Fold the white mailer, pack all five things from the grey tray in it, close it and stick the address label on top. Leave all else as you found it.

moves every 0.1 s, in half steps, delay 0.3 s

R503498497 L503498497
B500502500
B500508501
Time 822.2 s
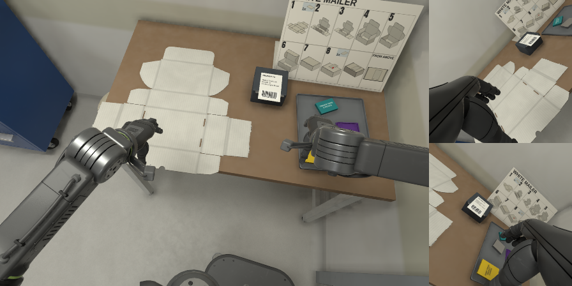C565 R556646317500600500530500596080t513490603i518589604m503589605r489590602l476588586e619591264 L463642312500600500471500404080t513510603i518411604m503411605r489410602l476412586e417606227

B501516503
R496500499 B501525504
B502533505
B502540506
L496500499 B502546508
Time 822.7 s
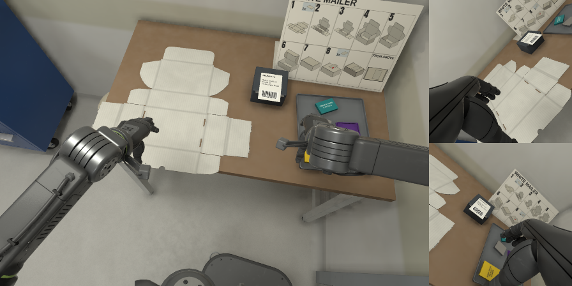C565 R550645319499600500529500596080t513490603i518589604m503589605r489590602l476588586e612591267 L458642313500600500471500404080t513510603i518411604m503411605r489410602l476412586e411606228

B502552509
B502556509
B502560509
B502563510
R500498497 B503564511
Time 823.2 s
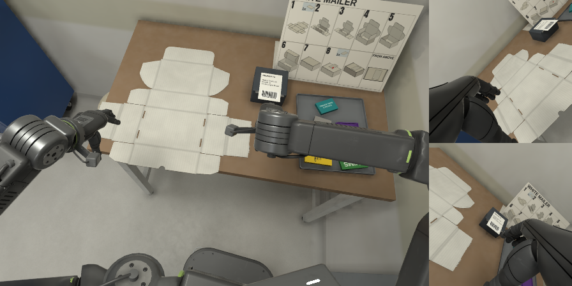C565 R523646328500600500526500597080t513490603i518589604m503589605r489590602l476588586e587591277 L431642319500600500474500403080t513510603i518411604m503411605r489410602l476412586e387606232

B503564511
B502563510
B502561509
B502558509
B502554509
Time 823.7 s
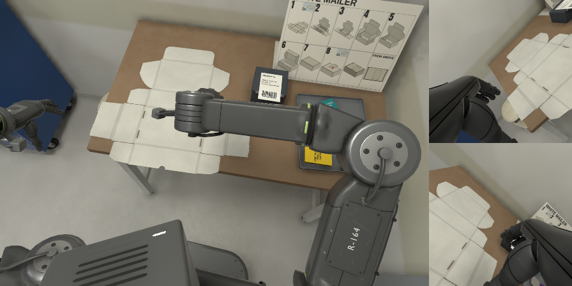C565 R486646338500600499523501597080t513490603i518589604m503589605r489590602l476588586e553591290 L395643326500600500478500403080t513510603i518411604m503411605r489410602l476412586e354606237

B502549508
B502543507
B502536506
B501528505
B501520503
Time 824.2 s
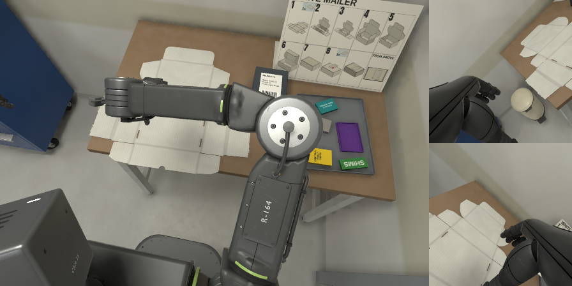C565 R456646345500600500520500598080t513490603i518589604m503589605r489590602l476588586e525591299 L365643330500600500481500402080t513510603i518411604m503411605r489410602l476412586e328606241

B501511502
hold
hold
hold
hold
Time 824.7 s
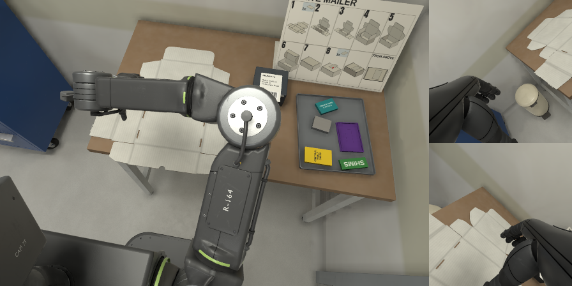C565 R446645347500600500519500598080t513490603i518589604m503589605r489590602l476588586e515591302 L355643331500600500482500402080t513510603i518411604m503411605r489410602l476412586e319606242

hold
hold
R500502494498502506500
R498506487491506513500e506502500
R491512479482512527500e511502496
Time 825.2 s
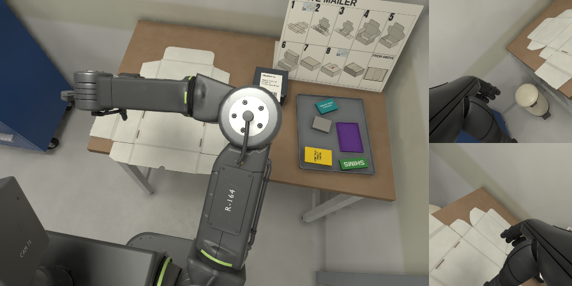C565 R446645347500600500519500598080t513490603i518589604m503589605r489590602l476588586e515591302 L355643331500600500482500402080t513510603i518411604m503411605r489410602l476412586e319606241

R481516470472520542500e517502496
R469516463462528557500e524504494
R460510455453538570500e531506492
R451496453442550582500e536508489
R446476456431564596500e543510487
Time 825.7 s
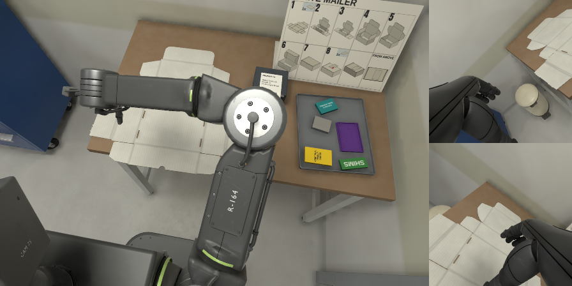C565 R443648343479597487526519595080t513490603i518589604m503590605r489590602l476588586e518592301 L355642331500600500482500402080t513510603i518411604m503411605r489410602l476412586e319606242

R442450466420578605500e547512485
R448424487408592613500e553514482
R462400517397606620500e555516479
R487380552386618624500e558520476
R522372590376626628500e560522473
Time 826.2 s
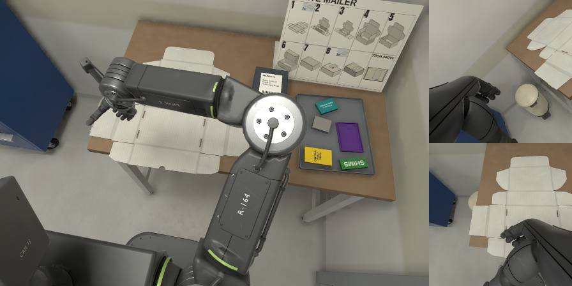C565 R429641335416549475529578555080t513490603i518589604m503590605r489590602l476588586e526593298 L356642331500600500482500402080t513510603i518411604m503411605r489410602l476412586e319606242

R566382623367632631500e560524470
R616404647361636634500e560526467
R661442657358640634500
R700488648358640634500
R726536623360640633500
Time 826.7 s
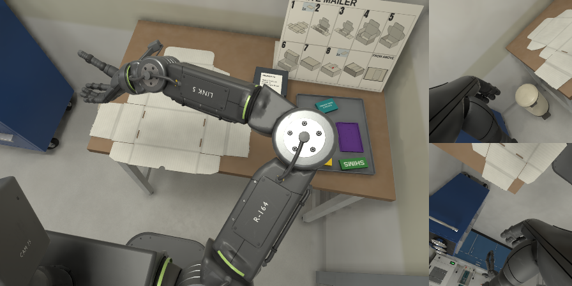C565 R434615356420474555454585473080t513490603i518589604m503590605r489590602l476588586e538596293 L355642331500600500482500402080t513510603i518411604m503411605r489410602l476412586e319606242

R736578587364638631500
R733608542372636625500
R715630498380634615500
R691636459388630606500
R663632427395624594500
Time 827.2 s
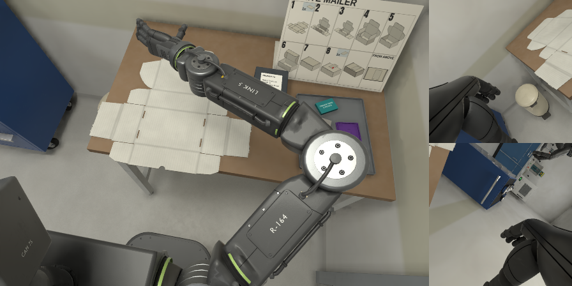C565 R480623382513532594402490517080t513490603i518589604m503590605r489590602l476588586e549601284 L356642331500600500482500402080t513510603i518411604m503411605r489410602l476412586e319606241

R632618405406614582500e534518461
R600600396416602567500e528508461
R573580397426588555500e522506469
R551560407437572543500e517506475
R534542421449556532500e513504479
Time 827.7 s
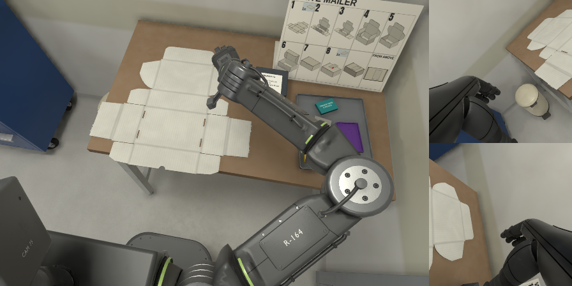C565 R514652367522595523466485593080t513490603i518589604m503590605r489590602l476588586e558606276 L356642331500600500482500402080t513510603i518411604m503411605r489410602l476412586e319606241

R520528440462540523500
R511516462475524513500
hold
R502502491496504502500
hold
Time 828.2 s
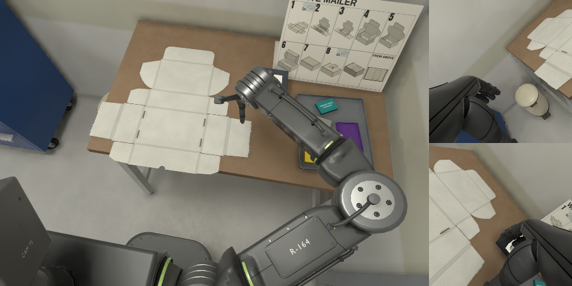C565 R520661351500599484505516599080t513490603i518589604m503590605r489590602l476588586e561607271 L356642331500600500482500402080t513510603i518411604m503411605r489410602l476412586e319606242

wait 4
R501498496
R501496496
hold
hold
hold
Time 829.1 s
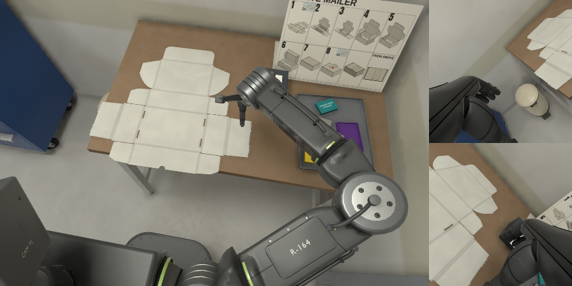C565 R521661350499598482507518598080t513490603i518589604m503590605r489590602l476588586e561607271 L356642331500600500482500402080t513510603i518411604m503411605r489410602l476412586e319606242

R503514505 L527524523497500500500
R504528511 L553550548494502500500
R506540518 L576572568493502502500
R505542522 L585578576493504502500
R504542520 L591578578493504502500
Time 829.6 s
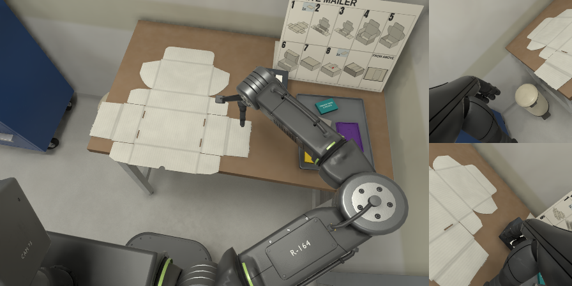C565 R521663350499598483507517598080t513490603i518589604m503590605r489590602l476588586e561608272 L359645334500600499482499402080t513510603i518411604m503411605r489410602l476412586e318607248

R501542517 L595578579493502502500
R503544515 L597574581494502500500e548646665
R503544518e490514523 L600572580494502500500e564622647
R506544518e490510521 L603570580493502502500e574582632
R504540517e490512521 L605570580495504503500e581554620
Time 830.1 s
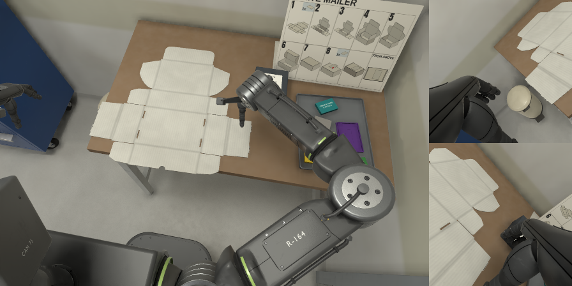C565 R521672355499598482507518598080t513490603i518589604m503590605r489590602l476588586e559611276 L377662351499600492479492402080t513510603i518411604m503410605r489410602l476412586e318630280

R504540517e490514521 L603570580495504503500e582526610
R503540518 L600570580495504503500e586514600
R504540520 L596572582495502503500e588498594
R506540518 L590570577496502502500e589492584
R505528512 L562550556499502502500e565490559
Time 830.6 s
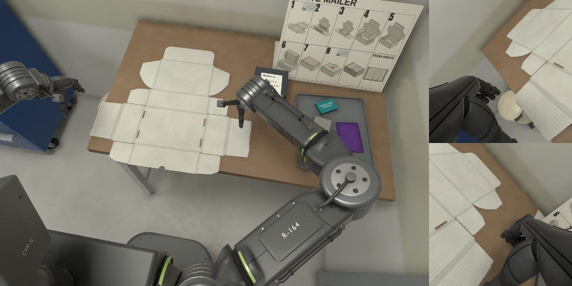C565 R522681359499598482507518598080t513490603i518589604m503590605r489590602l476588586e557614280 L397677368497599486477486404080t513510603i518411604m503410605r489410602l476412586e334641305

L535524530
L511506509
hold
hold
R498500499
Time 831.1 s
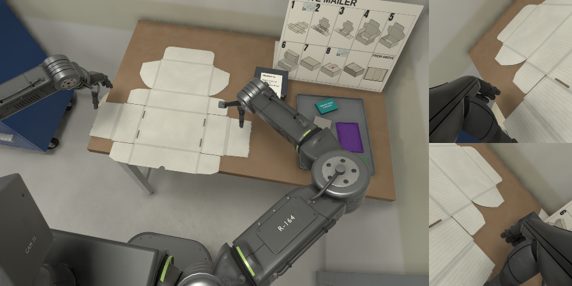C565 R523686362499598482507518598080t513490603i518589604m503590605r489590602l476588586e556616282 L409686379496599483476483404080t513510603i518411604m503410605r489410602l476412586e346640317

R499516504 L497516503
R498544511 L492544509
R498572517 L490570515
R499588520 L491586516
R498584517 L494582513
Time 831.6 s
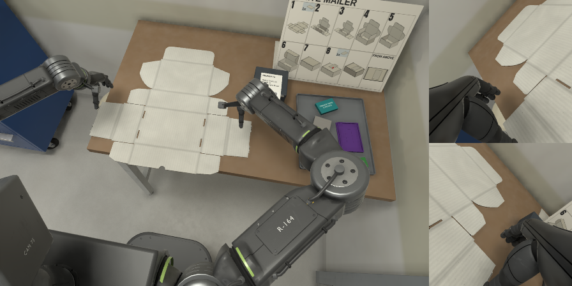C565 R523689363499598482507518598080t513490603i518589604m503590605r489590602l476588586e555618283 L409689380496599484476484404080t513510603i518411604m503410605r489410602l476412586e346641316

R499564510 L498564506
R499544502e488520514 L498544499
R498532493e493512508 L499532492
R496526483 L499524483
R494516474 L497514476
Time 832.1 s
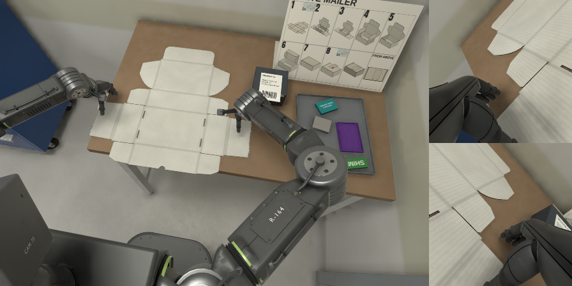C565 R522704366499598482507518598080t513490603i518589604m503590605r489590602l476588586e552625289 L408704382496599484476483404080t513510603i518411604m503410605r489410602l476412586e348647316

R492508472 L497506473
hold
L499500489
Rm500497501
hold
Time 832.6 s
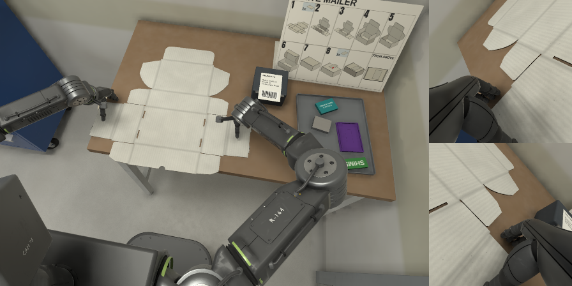C565 R521707363499599483507517598080t513490603i518589604m503592605r489590602l476588586e553626287 L407707378496599485476484404080t513510603i518411604m503410605r489410602l476412586e346648314

Rm501496501
R501502490 L500500494m500502501
R500504466497502500500m501495501 L495502475
R498504438 L489502451
R491504413497504500500m500495502 L486502430499502502500
R484504402e532498454 L487502420499504502500
R480502404496504502500e530498452 L488502419m500504500
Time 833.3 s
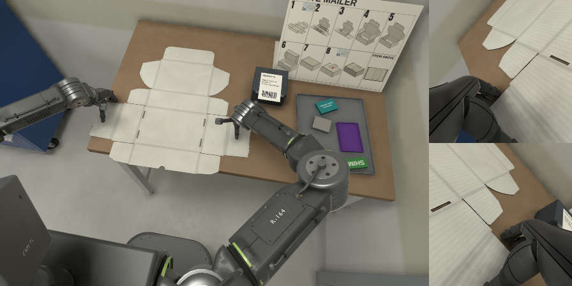C565 R521707360499599484507517598080t513490603i518589604m504591604r489590602l476588586e555626285 L407707377496599485476484404080t513510603i518411604m503409605r489410602l476412586e344648313

R479502411m500495501e527496457 L488502421e464488469
R483502428496502502500e521502463 L488502434
R487500444e515500473 L489500448
R493500465m500497501e507502485 L493500468
R496500483e501494498 L496500486
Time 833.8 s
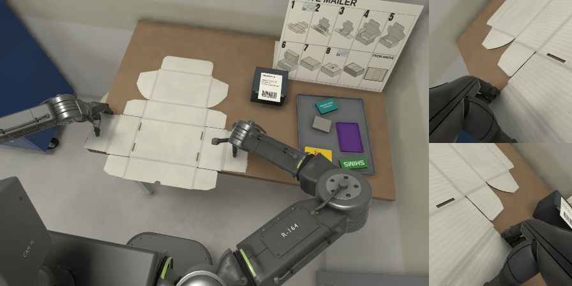C565 R518707342498599484509516598080t513490603i518590604m504589605r489590602l476588586e562625274 L404707361496599485475485404080t513510603i518411604m503411605r489410602l476412586e336647306

R500492503e495490509 L500492506m500501501
R504482520m500498500e495490509 L504480517498504499500
R509466529503490500500m499500500e496484505 L505458507503516497500m500499500e494482500
R514452533508480499500m500503499 L503440490505528497500e482478487
R515450526511472499500 L499434473510538495500e468464473
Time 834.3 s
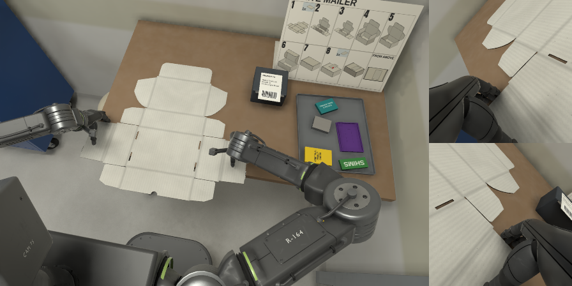C565 R517706338498598483509517598080t513490603i518589604m504586606r489590602l476588586e563625273 L403707357496599484475484405080t513510603i518411604m503412606r489410602l476412586e335646305

R515456516511468499500 L496442465512544495500m500499500
R515466513511468499500m500501500 L493450465511546494500
R514470512511468502500 L493456465511546494500
R514474512511468502500 L492462464509546492500
R514476512511470502500e510510479 L493466459509546492500
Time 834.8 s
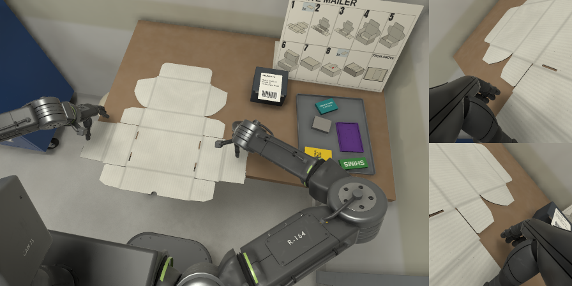C565 R520698343501599488494512599080t513489603i518589604m503589605r489590602l476588586e564621270 L403696354495599491454490412080t513510603i518411604m503411605r489410602l476412586e329640299

R515480513513470503500 L492472457507548492500
R516484512512470505500 L492476457507548492500
R517488514512470505500 L494486455505548491500
R517492517510472506500 L497494455505546491500
R516496521512474508500 L502500452503546490500
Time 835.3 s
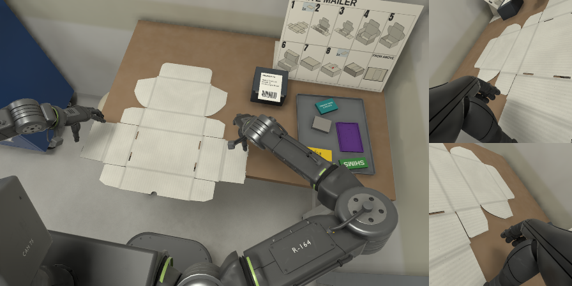C565 R523693347501600496472504596080t513489603i518589604m503590605r489590602l476588586e566622266 L402688347498600499427498432080t513510603i518411604m503410605r489410602l476412586e323635291

R515498526511474509500 L509504450502546491500
R515502526512476510500 L516508448501546490500
R516504527512476510500 L521512444501546490500
R516506527512478510500 L524518441502548489500
R516506527512478510500 L527522438502548489500
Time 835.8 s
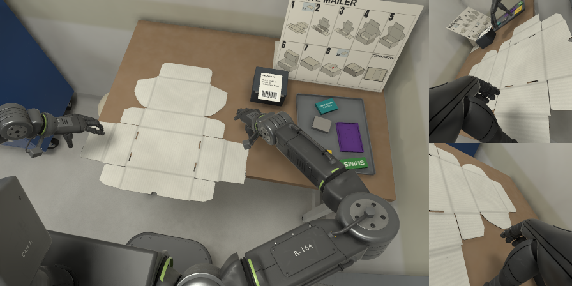C565 R526692351496600503453495588080t513489603i518589604m503590605r489590602l476588586e566624266 L402688338505600502408505460080t513510603i518411604m503410605r489410602l476412586e320633285

R516508527512480513500 L532528438502548489500
R516510527512480513500 L532530441502544491500
R513508519509486511500 L525524458501532493500
hold
R502500501
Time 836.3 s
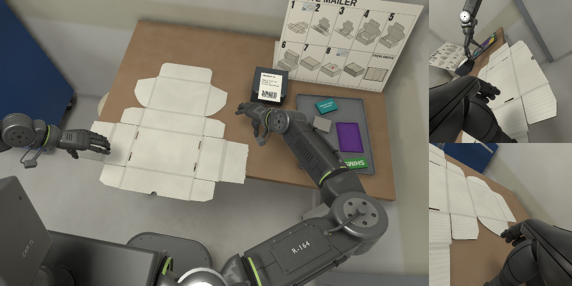C565 R529694358486599510441484579080t513489603i518589604m503590605r489590602l476588586e565632268 L408692326513599501401513493080t513510603i518411604m503410605r489410602l476412586e321635286

hold
hold
hold
Lt518510495i501491496m500486497r498485494l497493495
Lt517516492i502493497m500483494r497484493l496495497
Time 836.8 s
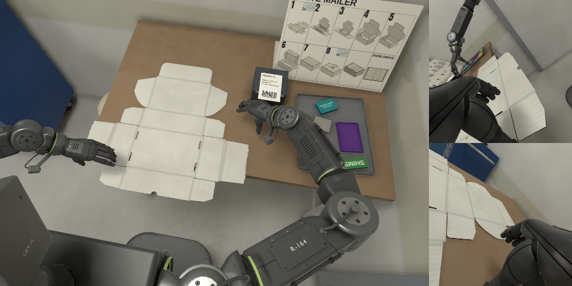C565 R530694360482598512438480576080t513489603i518589604m503590605r489590602l476588586e565635269 L410694322515599499401515504080t513510603i518411604m503410605r489410602l476412586e322637287

Lt516514491i502493497m501483493r497484492l496496497
Lt515508492i502493496m501484491r498485489l496496496
Lt515503494m500487493r499486488
Lt513501496i501494496m500490494r499489490l498495496
Lt513500495i501493496m500493496l499495496
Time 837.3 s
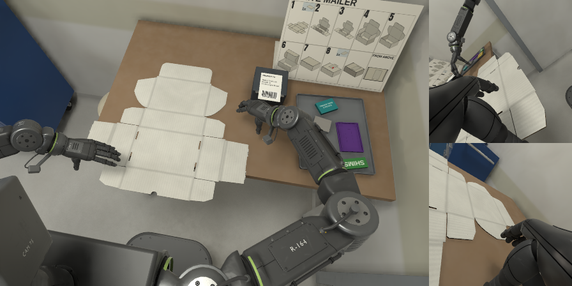C565 R530694360482598512438480576080t513489603i518589604m503590605r489590602l476588586e565635269 L410694322515599499401515504080t534526594i520401600m504389598r486389592l472408583e322637287

Lt515500492m500494496l499496496
Lt516502490i501494496m500495496l499496496
Lt514500490i500494495m500495495r500500499l498496496
Lt513500490i500494495m500496496
Lt512500489i500494495r500499498l499496495
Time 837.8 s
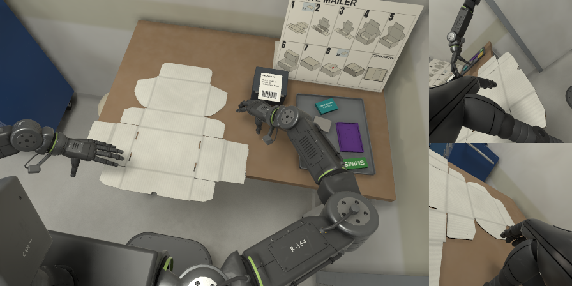C565 R530694360482598512438480576080t513489603i518589604m503590605r489590602l476588586e565635269 L410694322515599499401515503080t559523586i521395596m504375589r485378582l470403579e322637287

Lt512499488i501494495r499497496l499496495
Lt512498486i501494495
Lt512497485i501494494l499497496
L500498497t510496486i501495494l499498497
L498498496t509495488i501495494r500498497
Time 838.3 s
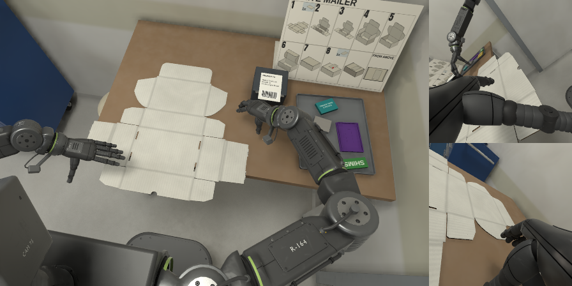C565 R530694360482598512438480576080t513489603i518589604m503590605r489590602l476588586e565635269 L410694322515599499401515503080t580518570i522387590m504371586r485379583l468397573e322637287

Lt508495487i500495494
Lt507495487i500495494
Lt506496484i500495494l499498497
Lt505495483i501495494
Lt504494483
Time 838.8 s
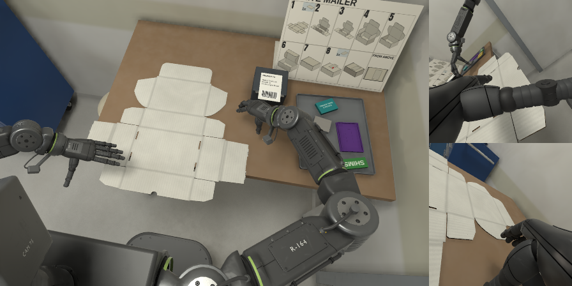C565 R530694360482598512438480576080t513489603i518589604m503590605r489590602l476588586e565635269 L410694322515599499401515503080t596508550i522383585m504371585r485379583l468397572e321636287

Lt503495487
Rt518490495i501509496m500514496r498514494l497507495 Li500499499
Rt517485492i502507497m500517494r498516493l496505497
Rt516486491i502507496m500517493r497516492l496504497
Rt514492492i502507496m500516491r498515490l496504496 Ll500499499
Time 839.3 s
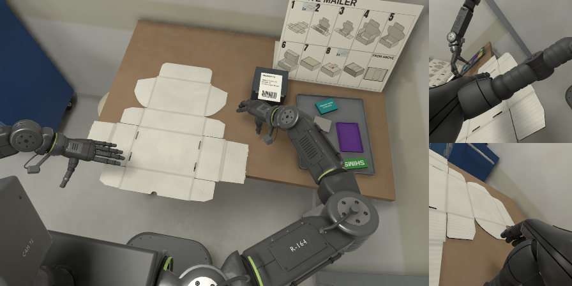C565 R530695360482598512438480576080t517487603i518592603m503593605r489594601l476590585e565635269 L410694322515599499401515503080t603498528i523378580m504371585r485379583l467396571e321636287

Rt512497495i502509495m500513493r498514488
Rt511499496i501510493m500509494r499511489l498505496
Rt510500497i501508494m500506496r499506494l499505496
Rt510500496i501506495m500505497l499504496 Ll500500501
Rt512501495i501506495l499504496
